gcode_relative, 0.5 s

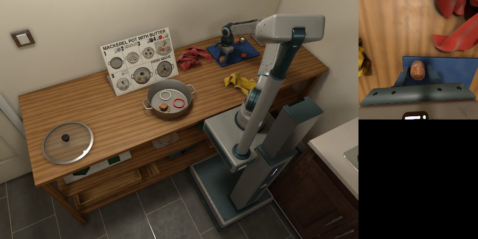R 592 -172 35, 0 0 -100, 99 10 0, 48. Base. Camera -474 727 1207, 51 -28 -81, -44 -90 3

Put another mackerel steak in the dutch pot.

G91 G1 X0.1 Y0.0 Z-0.4 A0.0 B0.0 C0.0 S38.6
